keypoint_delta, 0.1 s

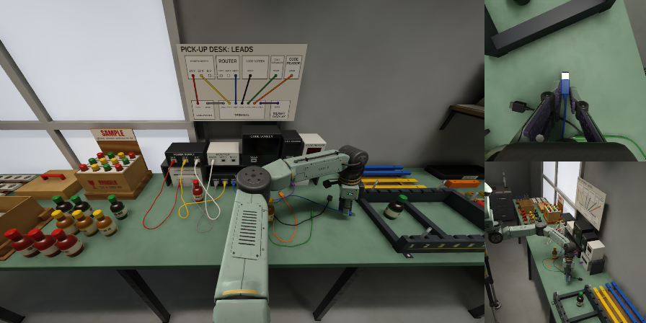R 422 524 447, 21 97 -8, -37 1 -93, 14. Base. Head 0 33. Camera 579, 0 54 84, 100 0 0

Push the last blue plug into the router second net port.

R467462505495501493511500517 B500500500
